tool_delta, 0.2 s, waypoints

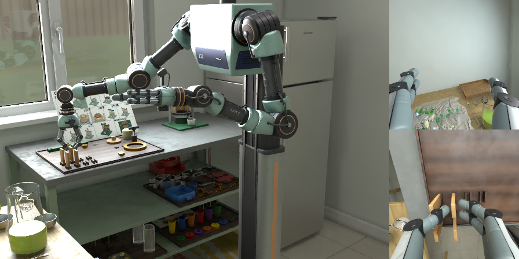R -550 565 1850, 1 100 0, 80 -1 60, 17, tips 0 -17 146, 12 16 147, -12 16 147. L -202 231 1230, -90 -8 -44, -44 18 88, 126, tips 0 75 145, 12 -74 147, -12 -74 147. Base. Camera 650, 0 26 97, 100 1 0

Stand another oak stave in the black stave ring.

R500500500500500500494t500504500i500495500m500495500 L500500500500500500500 B500500500
